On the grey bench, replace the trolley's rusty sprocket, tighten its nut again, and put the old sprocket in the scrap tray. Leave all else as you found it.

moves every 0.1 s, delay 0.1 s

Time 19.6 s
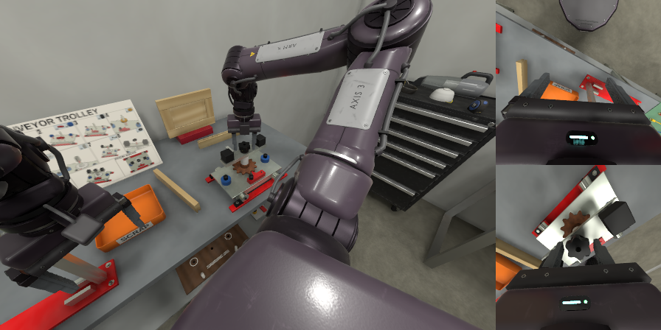C543 R499597382500600499600500498058e557509336 L441582283500600500455500411110e427502209

R501498498500551500500e496498501
R500499498500551500500e498500502
R501499499500550500500e496499501
R500499499500550500500e497501502
R500499498500550500500e498502503
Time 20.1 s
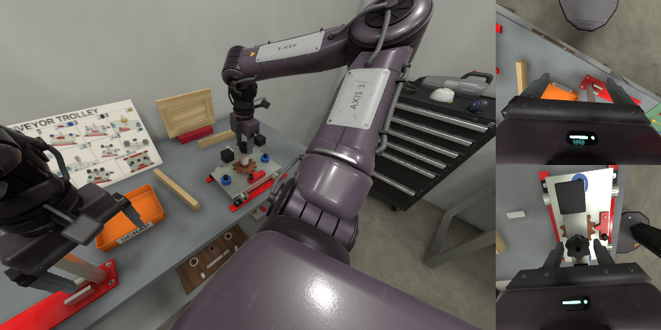C543 R499596382499600500554500416058e556508335 L440582283500600500455500411110e427502209

R501499498500551500500e498501502
R501499499500551500500e498500502
R501499499500550500500e497500502
R500499498500550500500e497500502
R500499498500550500500e498500501
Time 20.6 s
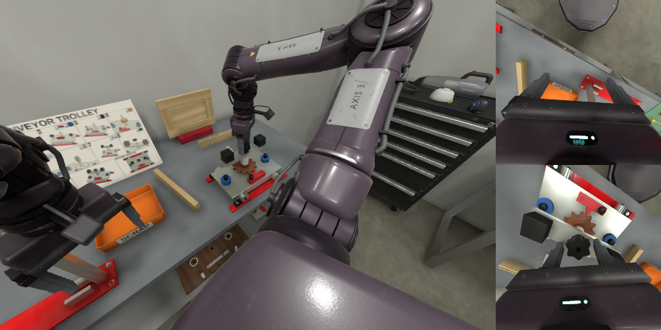C543 R500597382500600500460500408058e557509336 L440582283500600500455500411110e427502209

R501499498500550500500
R501499498500547500500e498500501
R501499499500541500500
R501499498500528500500
R500499498500512500500
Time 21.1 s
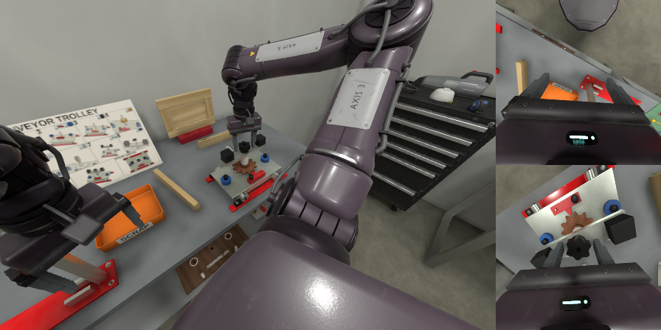C543 R500596382500600500403500475058e557509336 L441582283500600500455500411110e427502209

R500499499500503500500
hold
R501499498500500500460
R501499498500499500460
R500499498501499500460
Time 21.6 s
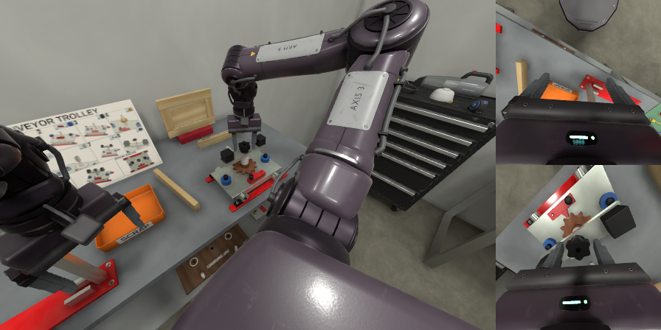C543 R499597382500600500401500486058e557510337 L440582283500600500455500411110e427502208

hold
R501499499500500500460
R500499499500500500490
R500499499500500500490
R500499499500500500490e497498500
Re497497499
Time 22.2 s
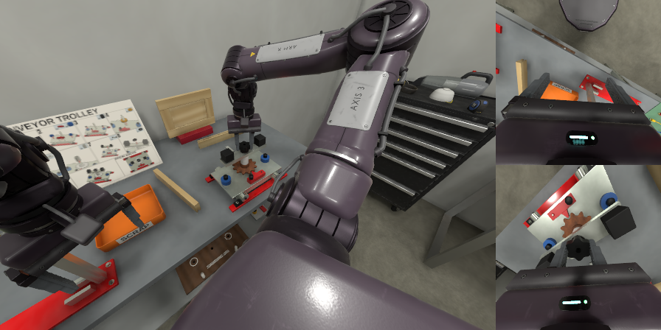C543 R499597382501600500401501485039e557510337 L440582283500600500455500411110e427502209

hold
hold
hold
hold
R500498499500489500500
R500498499500476500500
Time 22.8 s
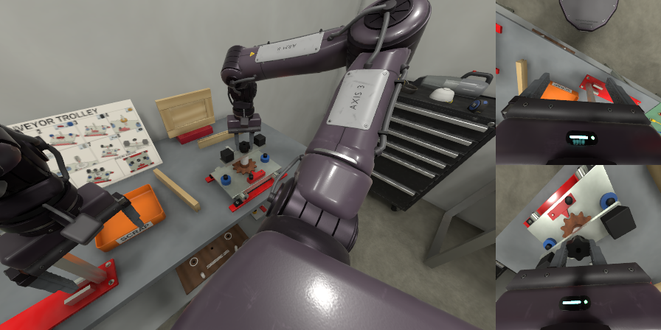C543 R499597382501600500401501483039e557509336 L440582283500600500455500411110e427502209

R500498499500463500500
R500498499500452500500e491488494
R500498499500448500500
R500498499500448500500e496496498
R500498499500448500500e500502503
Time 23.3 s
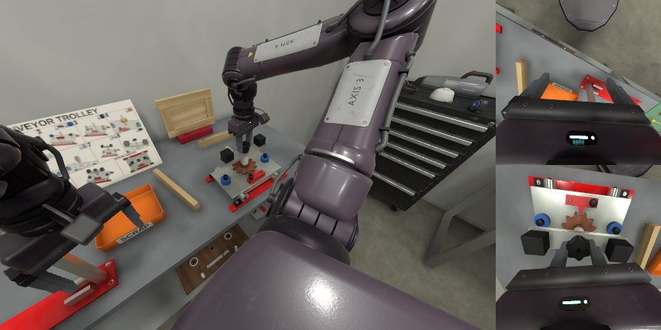C543 R500597382500600501445501417039e554504333 L440582283500600500455500411110e427502209

R500498498500448500500e499501502
R500498498500448500500e498500502
R499498498500448500500e497500501
R499498498500447500500e498502503
R499498497500447500500
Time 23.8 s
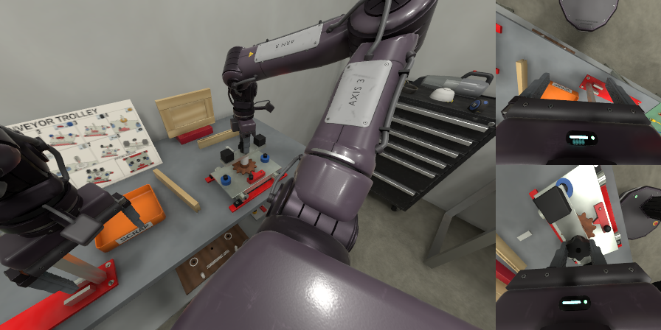C543 R500597382500600500531500405039e554505333 L440582283500600500455500411110e427502208

R499498497500448500500e498501502
R499498497500448500500
R500498497500447500500e498501502
R500498497500447500500e499502503
R500497497500448500500e499502503
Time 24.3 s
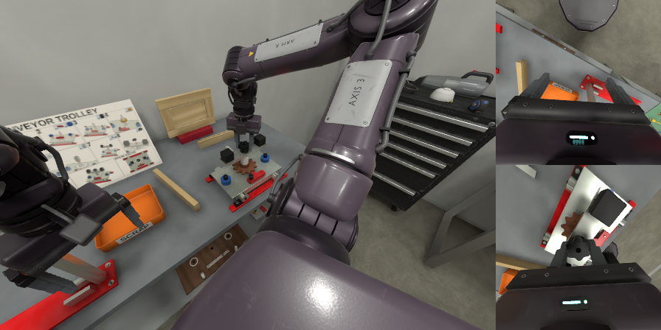C543 R499596383499600500597501476039e554504333 L440582283500600500455500411110e427502208

R500497497500448500500e497500502
R501497497500448500500e497500502
R501497497500448500500e497499501
R501497497500448500500e498500501
R501497497500448500500e499502503
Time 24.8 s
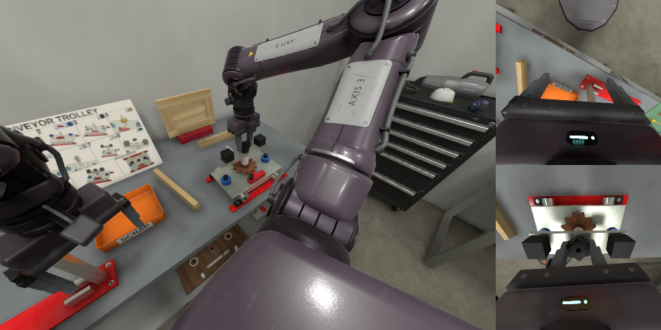C543 R499596382500600500565500576039e554504333 L441582283500600500455500411110e427502208

R501497497500448500500e498501502
R501497497500448500500e497500501
R502497497500448500500e497499501
R502497498500450500500e499502503
R502497498500459500500
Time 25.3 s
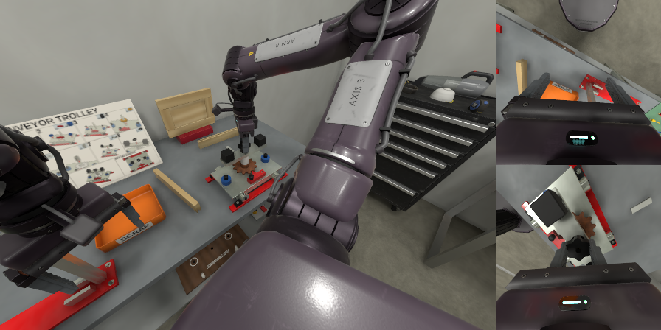C543 R499596382500600500470501596039e555504333 L441582283500600500455500411110e427502208

R502497499500471500500e496498501
R501497499500485500500
hold
R501497499500499500500
hold
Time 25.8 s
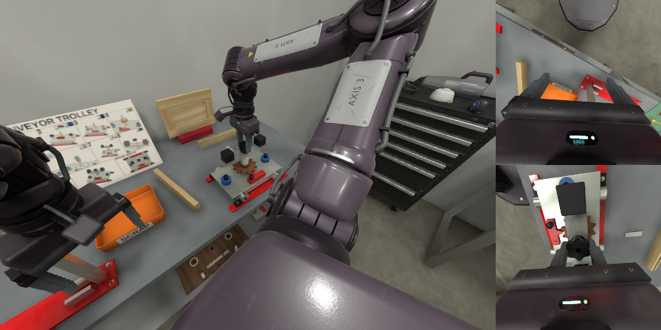C543 R499596382500600500438501578039e554504333 L441582283500600500455500411110e427502208

hold
R502497499500501500518
hold
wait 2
R501499498500500500500
hold
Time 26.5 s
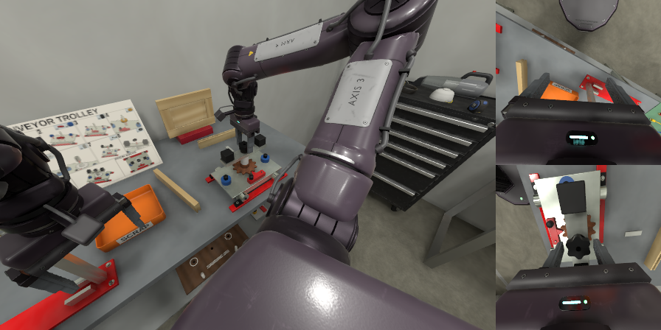C543 R499596382500600500438500578057e554504333 L441582283500600500455500411110e427502209

R500500498500502500500
R500499498500515500500
R500499498500530500500
R500499499500541500500
R501499499501547500500
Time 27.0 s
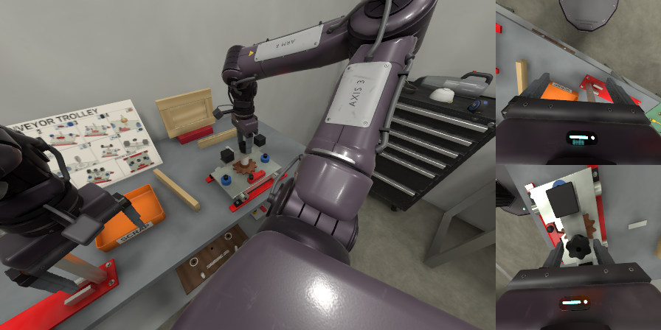C543 R499596382500600499458501591057e555506334 L441582283500600500455500411110e427502209

R500499499501550500500e501504503
R500499498500551500500
R500499498500550500500e497499501
R501499499500550500500
R501499498500550500500e497498500
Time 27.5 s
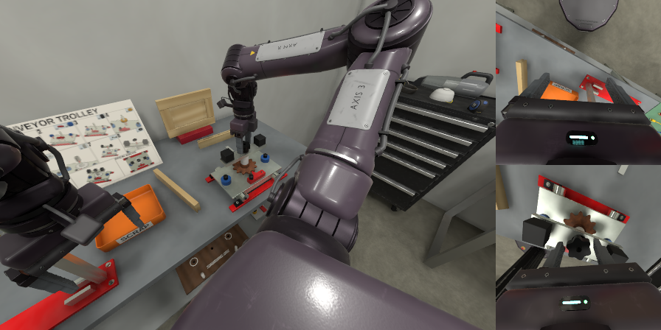C543 R499596382500600500550500587057e557508335 L440582283500600500455500411110e427502208

R500499498500550500500
R501498498500551500500e497498500
R501499499500550500500
R501499498500550500500e498501502
R500499499501550500500e498500501
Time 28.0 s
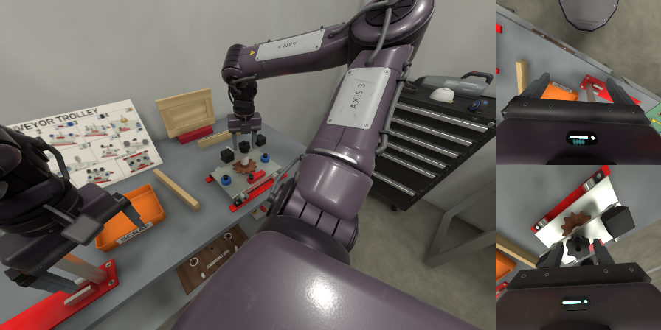C543 R499596382500600499600500508057e557509336 L441582283500600500455500411110e427502209

R501499499500550500500e497499501
R501499498500551500500e497500501
R501499498500551500500e497499501
R501499498500550500500e498500502
R501499499500550500500e497500502
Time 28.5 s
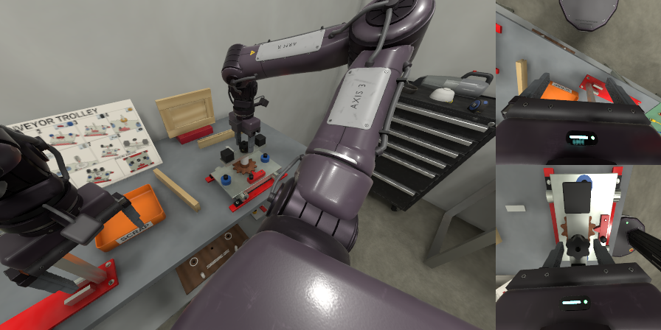C543 R500596382499600500562500422057e557508335 L440582283500600500455500411110e427502208

R500499499500551500500e497501502
R500499498500551500500e498503503
R500499498500550500500e498501502
R500500499500550500500e498501503
R501500499500550500500e497499502
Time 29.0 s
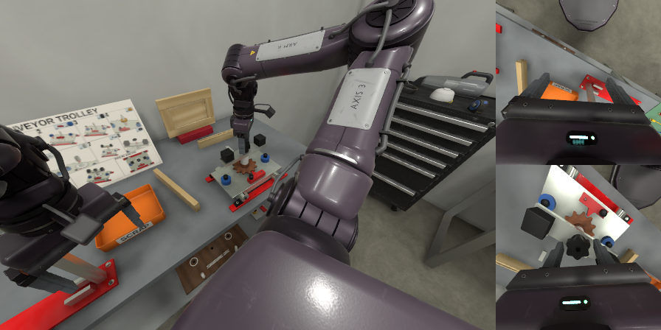C543 R500596382500600500479500402057e557508335 L440582283500600500455500411110e427502208

R501499498500550500500e498500501
R500499498500549500500e497499501
R500499499500544500500
R501499499500536500500
R500499498500521500500
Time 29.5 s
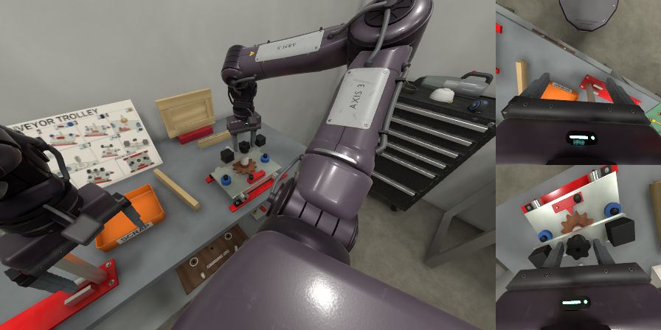C543 R499596382500600500408500460057e557509336 L440582283500600500455500411110e427502209

hold
hold
R501499498500499500460
R501499499500500500460
R501499499500500500460
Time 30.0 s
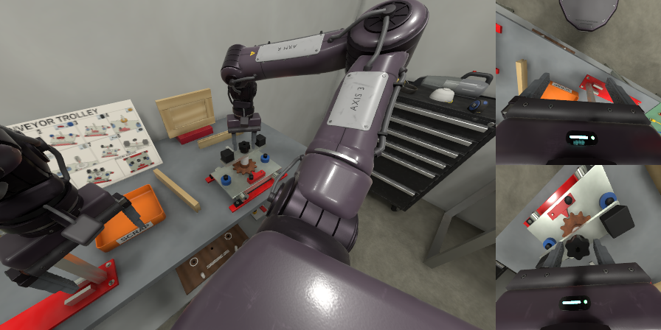C543 R499596382500600500401500485057e557510337 L440582283500600500455500411110e427502209

hold
R500499498501500500460
R500499498501500500490
R500499498500500500490
R500499498500500500490
hold
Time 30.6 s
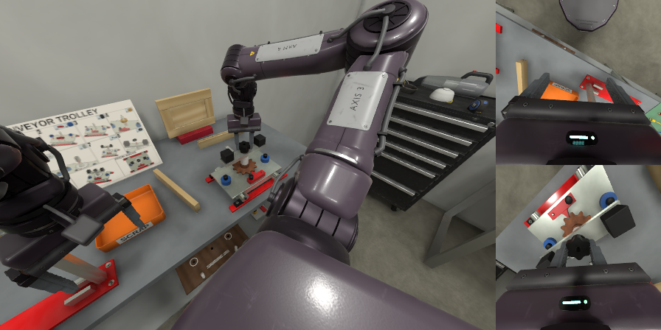C543 R499596382501600500401501486039e557510337 L440582283500600500455500411110e427502208

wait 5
R500499498500489500500e496496498
R501499498500476501500
R501499498500463500500
R500499498500453500500e492488494
R500499498500449501500
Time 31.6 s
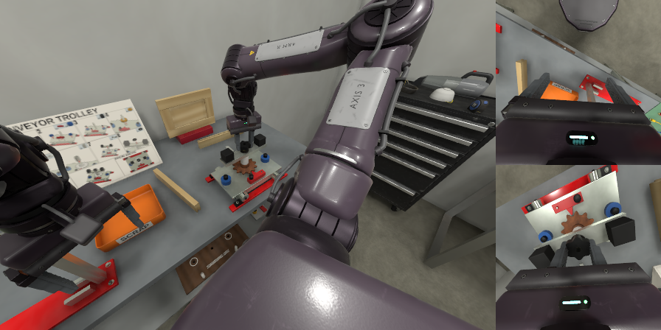C543 R500596382501600500412501453040e556508335 L440582283500600500455500411110e427502208

R500499498500448500500e495495498
R501499498500448500500e498500501
R501499498500448501500e500502502
R501499498500448500500e498500501
R501499498500448500500e499501502
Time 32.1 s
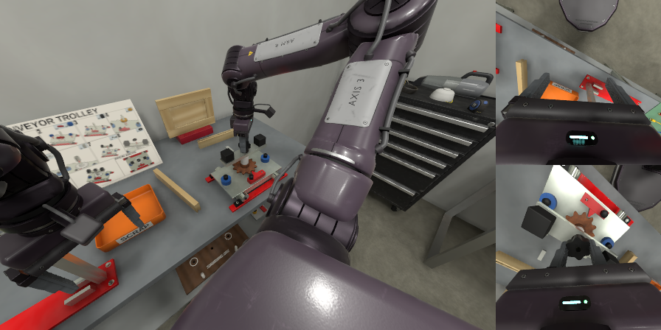C543 R500596382500600501492501400040e554504333 L441582283500600500455500411110e427502208

R501499497500448500500e500503503
R501499497499448500500e498501502
R501499497499448500500e498501502
R501499497500447500500e497500502
R501499498500448500500e497500502
